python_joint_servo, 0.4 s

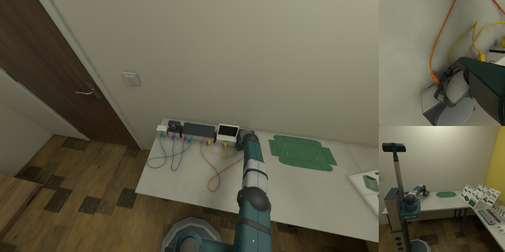R joints -78 91 25 44 -121, 252 734 32, 62 45 -64, -71 -4 -71, 1, tips 17 34 107, 19 55 107, 7 45 63. Torso joints 735. Base. Head 100 54. Camera -73 246 877, -10 58 -81, 98 17 0
arm.servo_j([-1.363, 1.593, 0.432, 0.769, -2.119])
arm.gripper.move(0.001)
arm.move_thumb(0.017, 0.034, 0.107)
arm.move_index(0.019, 0.055, 0.107)
arm.move_middle(0.007, 0.045, 0.063)
torso.move(0.735)
base.move(0.000, 0.000, 0.000)
head.move(1.745, 0.944)

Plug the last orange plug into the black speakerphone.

arm.servo_j([-1.362, 1.566, 0.490, 0.743, -2.120])
arm.gripper.move(0.000)
arm.move_thumb(0.018, 0.040, 0.105)
arm.move_index(0.019, 0.051, 0.106)
